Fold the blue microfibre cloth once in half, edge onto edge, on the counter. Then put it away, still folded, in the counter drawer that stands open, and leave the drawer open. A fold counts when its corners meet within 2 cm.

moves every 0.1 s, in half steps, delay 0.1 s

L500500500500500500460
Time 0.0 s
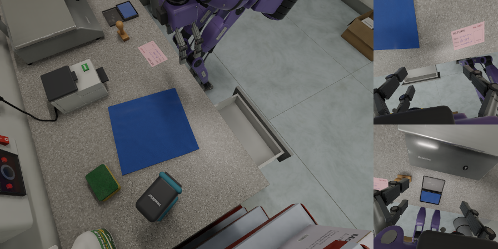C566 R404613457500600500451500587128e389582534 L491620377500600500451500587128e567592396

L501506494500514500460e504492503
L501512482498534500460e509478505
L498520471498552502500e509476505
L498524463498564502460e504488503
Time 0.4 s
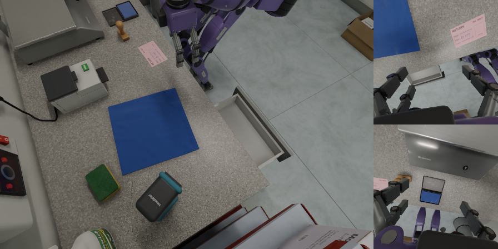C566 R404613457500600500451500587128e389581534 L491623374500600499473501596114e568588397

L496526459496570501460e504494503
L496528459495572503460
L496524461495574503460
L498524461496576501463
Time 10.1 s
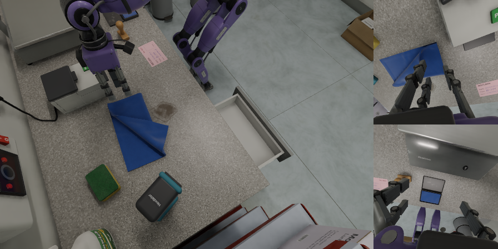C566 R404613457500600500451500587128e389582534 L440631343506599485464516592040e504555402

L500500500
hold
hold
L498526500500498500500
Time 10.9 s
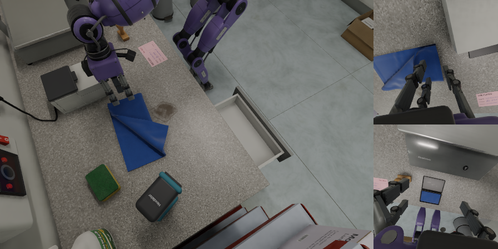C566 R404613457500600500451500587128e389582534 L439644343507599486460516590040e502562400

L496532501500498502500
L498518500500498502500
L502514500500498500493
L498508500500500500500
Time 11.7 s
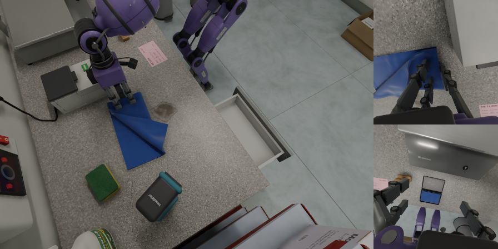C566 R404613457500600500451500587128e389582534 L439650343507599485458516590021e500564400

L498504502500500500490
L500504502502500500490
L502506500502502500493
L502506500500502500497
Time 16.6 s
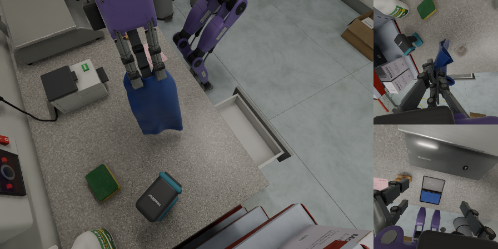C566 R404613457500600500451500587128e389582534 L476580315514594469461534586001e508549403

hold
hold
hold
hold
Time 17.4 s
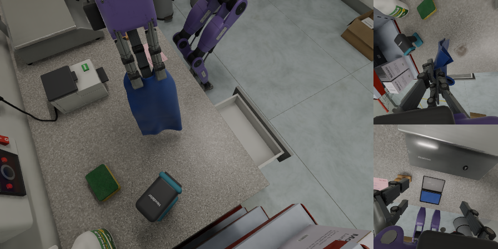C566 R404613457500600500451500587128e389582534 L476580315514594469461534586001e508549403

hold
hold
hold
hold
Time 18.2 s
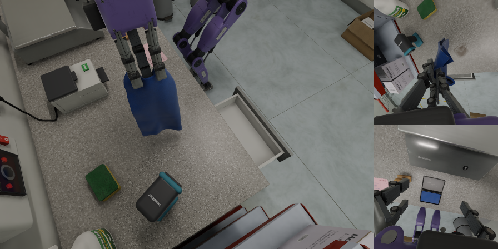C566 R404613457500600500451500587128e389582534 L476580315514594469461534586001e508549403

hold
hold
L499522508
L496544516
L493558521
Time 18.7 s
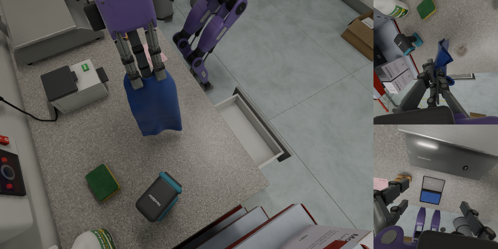C566 R404613457500600500451500587128e389582534 L476584317514594469461534585001e515548402

L488564528502500500500
L482566538
L477564545504500503500
L478562551506500503500
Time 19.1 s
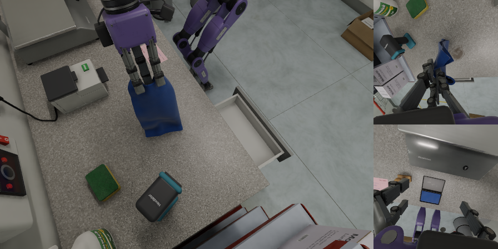C566 R404613457500600500451500587128e389582534 L472598324514594469461534586001e526550400

L477560555506500503500
L477560555508500503500
L476560553508500503500
L478564553506500503500
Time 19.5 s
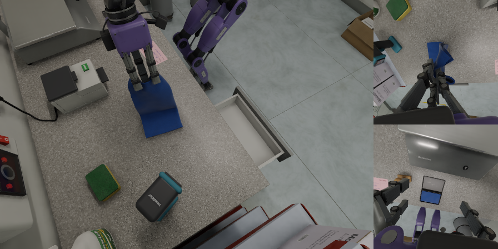C566 R404613457500600500451500587128e389582534 L467612336513595473460530587001e530552399

L477566555506500503500
L478566553506500503500
L478564551506500503500
L478562551506500503500
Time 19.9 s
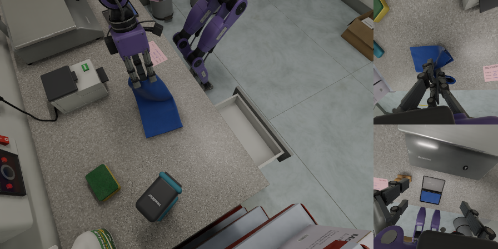C566 R404613457500600500451500587128e389582534 L462626348511596476460527588001e530553398

L478560551508500503500
L479552547508500503500
L481546542508500503500
L484538536507502505500
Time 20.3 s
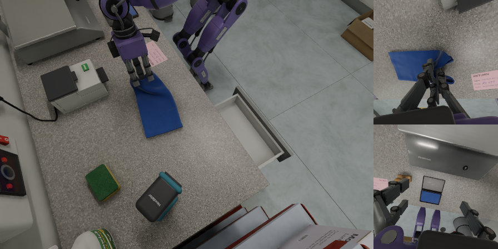C566 R404613457500600500451500587128e389582534 L457639358510598480459522589001e527554398

L485532532509500505500
L487528532510500503500
L489526533508500503500
L490518527506500503500
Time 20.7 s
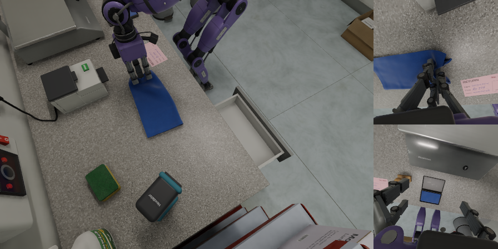C566 R404613457500600500451500587128e389582534 L454646366507599486459515590001e525555398

L491510519504500503524
L495502509
L498496502502500500539
hold
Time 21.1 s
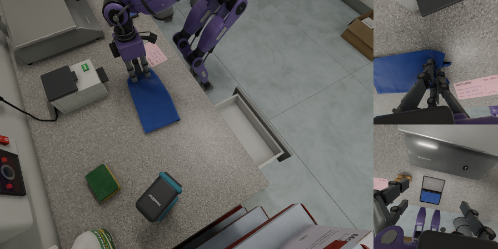C566 R404613457500600500451500587128e389582534 L452648369506599488458513590001e524555398

L498494498
L498480500
L495462503
L495450507498500500500
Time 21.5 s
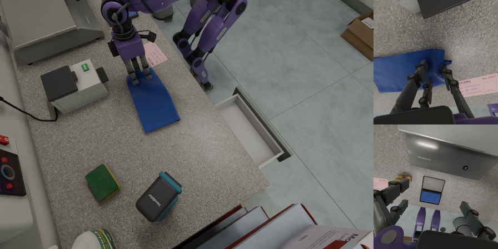C566 R404613457500600500451500587128e389582534 L452644369506599489458512590040e525554398

L495446509496500499500
L494452511496500497500
L494464511496500497500
L495482507
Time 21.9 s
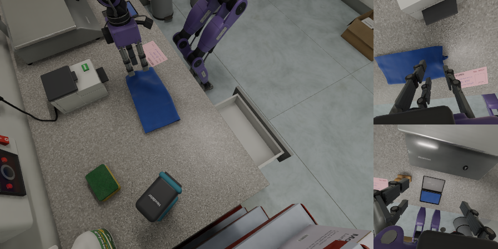C566 R404613457500600500451500587128e389582534 L450633371506599486458515590040e526551399

hold
L500500500
hold
L500500498500500500540
L503506492496500499540
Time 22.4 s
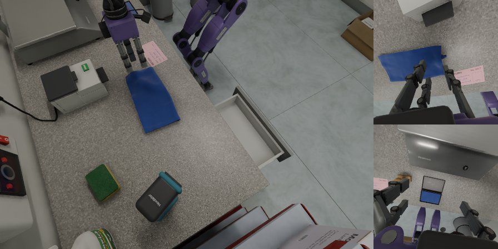C566 R404613457500600500451500587128e389582534 L450632372507599486459516590040e526551399

L507514483494500497540
L508516477494500497540
L506518475492500497540
L506518473492502497540
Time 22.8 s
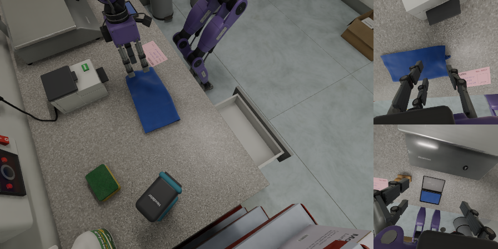C566 R404613457500600500451500587128e389582534 L451635368508598482459520589076e525551399

L506518473492500497540
L508514477494500497540
L507514483496500499540
L502522488496500499527
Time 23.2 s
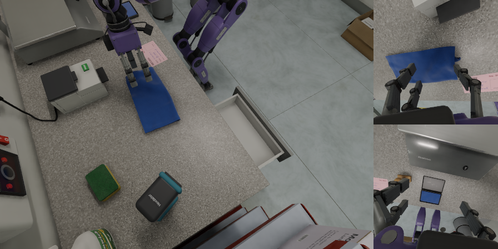C566 R404613457500600500451500587128e389582534 L453638363511597477460525588111e523552399

L499530494
L494534497
L494534497
L494530497
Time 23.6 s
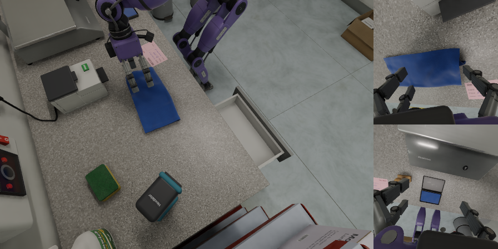C566 R404613457500600500451500587128e389582534 L452645361511596476460526588128e519553399

L493524495
L489516494
L485512494
L483506489
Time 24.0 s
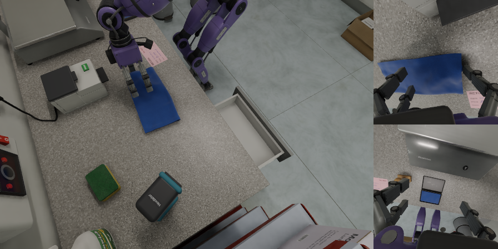C566 R404613457500600500451500587128e389582534 L450650360511596476460526588128e515554399

L483502489
L481502489
L479502489
L481500491
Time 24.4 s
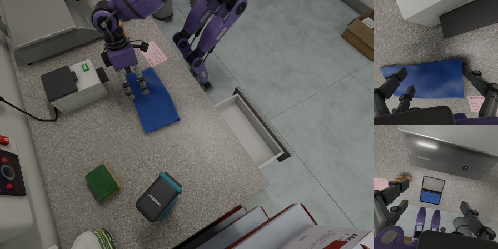C566 R404613457500600500451500587128e389582534 L446650358511597476460526588128e510555400

L485500494
L490500497
hold
hold
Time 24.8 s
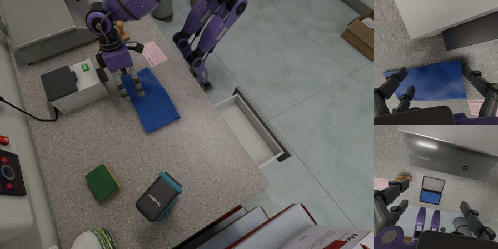C566 R404613457500600500451500587128e389582534 L444650357511597476460526588128e508555401

L497484506
L494466513
L493454521
L494452525500496500460
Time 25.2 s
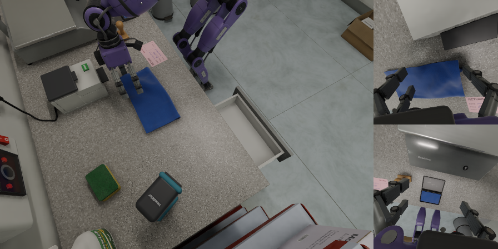C566 R404613457500600500451500587128e389582534 L443645359511596476460526588128e509552401

L494466523501476504460
L499486522505454509460
L501492522506438511500
L502490525506428511500
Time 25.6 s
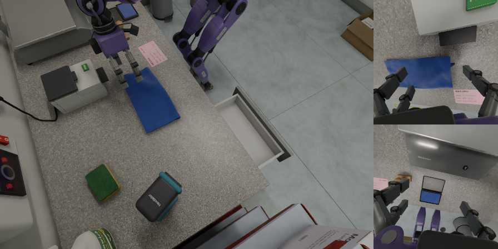C566 R404613457500600500451500587128e389582534 L442639364511597480438522575128e510550402

L502488525506424511460
L502488525506424513460
L504488525504424515460
L506490525504424513462
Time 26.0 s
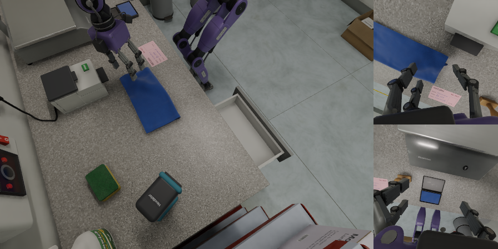C566 R404613457500600500451500587128e389582534 L443637369510599491405512528088e513548403

L504488527506424513500
L502488525506428513500e531500493
L501490520504440511500
L504496515505456507500
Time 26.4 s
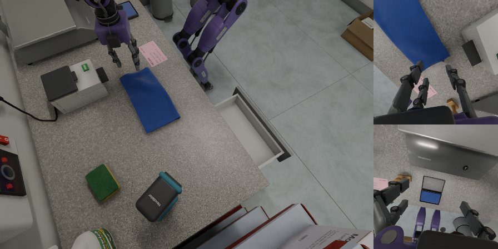C566 R404613457500600500451500587128e389582534 L443634375503600498404502473050e519547402

L501498508503476505500
L499500504
hold
hold
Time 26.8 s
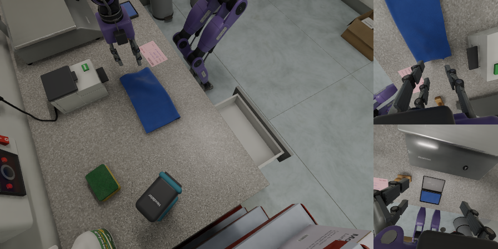C566 R404613457500600500451500587128e389582534 L444634377500600500409500458050e521547402

L500522498501500496500
L501546496501500494500
L501558496503500494500
L501556496503500494500
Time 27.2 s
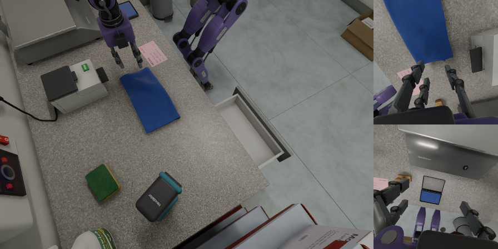C566 R404613457500600500451500587128e389582534 L444640376503600501409503458050e516549402

L500542498
L500528502e495516493
L502518502e503516490
L502514500e503512492
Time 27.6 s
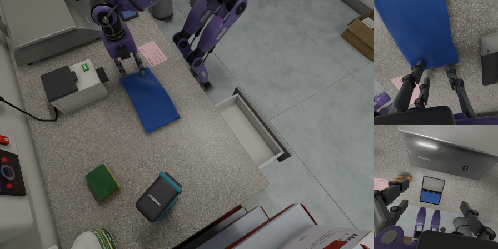C566 R404613457500600500451500587128e389582534 L444649376505600502409505458050e513552400

L500508500
hold
hold
L500508500502500498505
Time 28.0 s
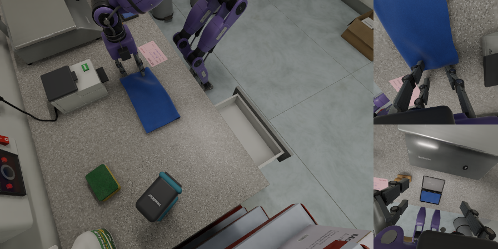C566 R404613457500600500451500587128e389582534 L444649376505600501409505458050e514553400

hold
hold
L502506500
hold
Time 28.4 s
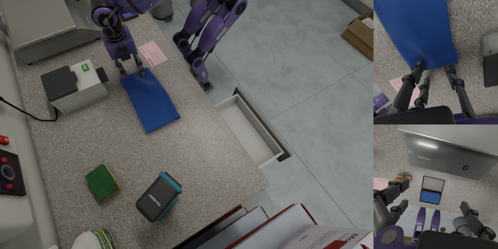C566 R404613457500600500451500587128e389582534 L444649376505600502409505458050e513553400

hold
hold
hold
L502504500500500500506
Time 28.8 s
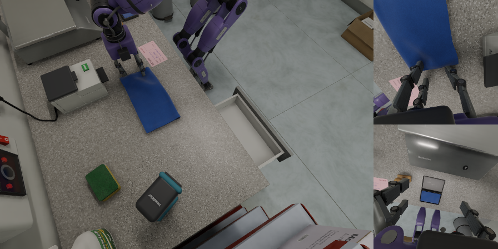C566 R404613457500600500451500587128e389582534 L444649376505600502409505458055e513553400

L502506500
L502506498502500500506
L500506500
L500506500500500500506
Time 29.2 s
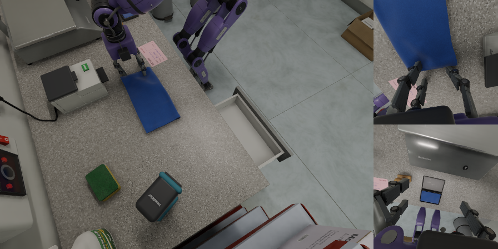C566 R404613457500600500451500587128e389582534 L444650376505600502409505458066e513553400

hold
L502506498500500500506
L500506500
L500504500502500500506
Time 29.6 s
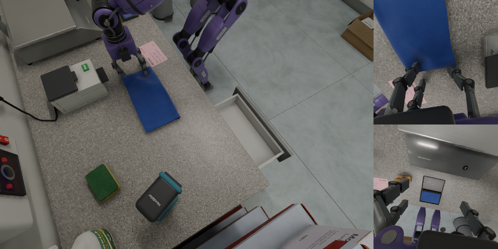C566 R404613457500600500451500587128e389582534 L444650376505600502409505459078e513553400

L500506500
hold
L502504500500500500497
hold
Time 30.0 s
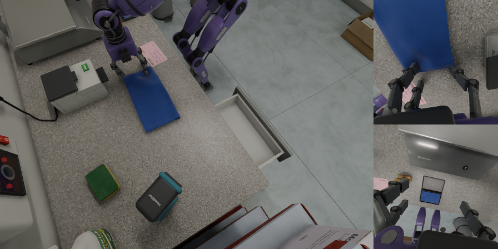C566 R404613457500600500451500587128e389582534 L444651376505600502409505459085e513553400

L500502498500500500508
hold
L500504500500500500514
hold
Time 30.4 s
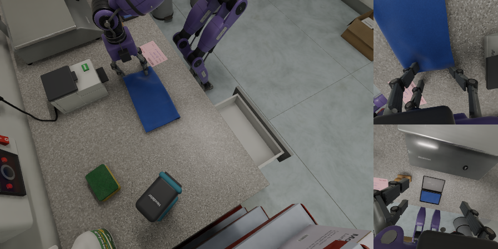C566 R404613457500600500451500587128e389582534 L444651376505600502409505459084e513553400

L502504500500500500493
L500500500500500500486
hold
hold
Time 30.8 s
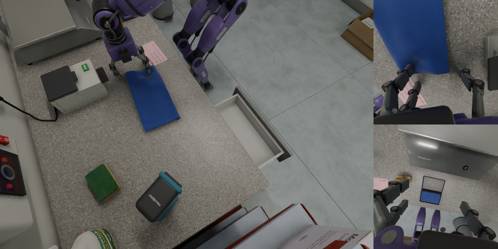C566 R404613457500600500451500587128e389582534 L444651376505600502409506459100e513553400

hold
hold
L500492498500500500504
L500478498500500500460
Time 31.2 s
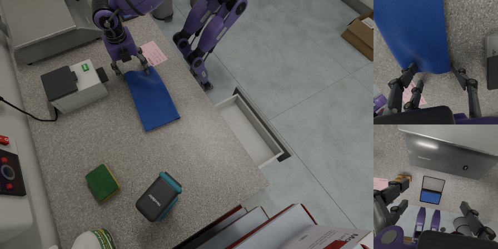C566 R404613457500600500451500587128e389582534 L444651376506600502409506458088e513553400

L504466503502494500460
L509460507502490498460
L513470508500492498460
L513484508500498498460
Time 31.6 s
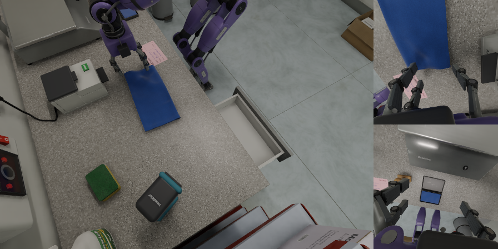C566 R404613457500600500451500587128e389582534 L445643377506600503411507454072e517551400

L513498506500500498468
L511508506500500500500
L508520503
L504528501
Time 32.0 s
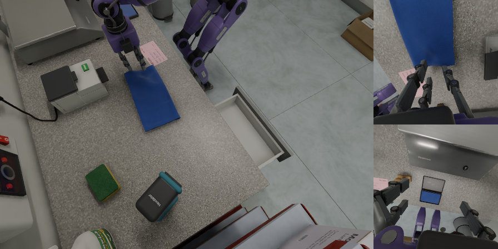C566 R404613457500600500451500587128e389582534 L448643378506600503412507454030e519551400

L500528500
L498520502
L500514502
L500510500500500500506
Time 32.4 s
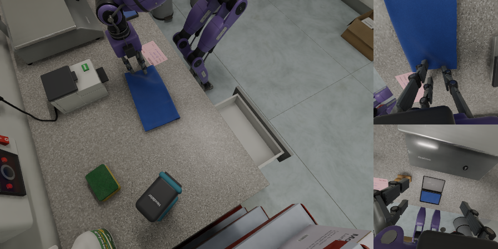C566 R404613457500600500451500587128e389582534 L448649379507600503411507454030e517552400

L498508500
L494506499502500500514
L494508497
L494508497500500500520
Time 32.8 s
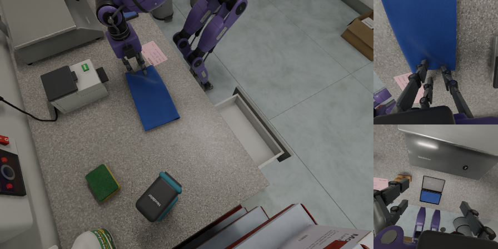C566 R404613457500600500451500587128e389582534 L447649378506600503411507454034e516552400

L494508497
L492508497500500500506
L493508495
L493508495502500500507
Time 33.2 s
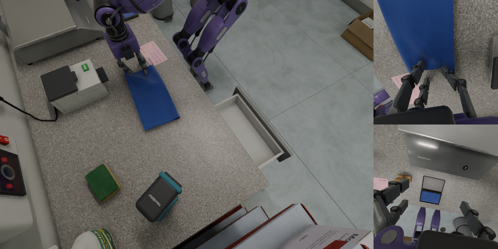C566 R404613457500600500451500587128e389582534 L446650378507600503411507454055e514552400

L493508495
L493508493500500502506
L493508495
L495508495
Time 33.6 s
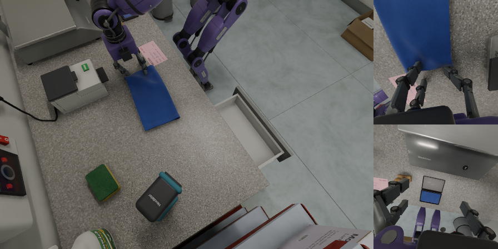C566 R404613457500600500451500587128e389582534 L444651377507600503411507454070e511553401

L496506497
hold
hold
L500498498
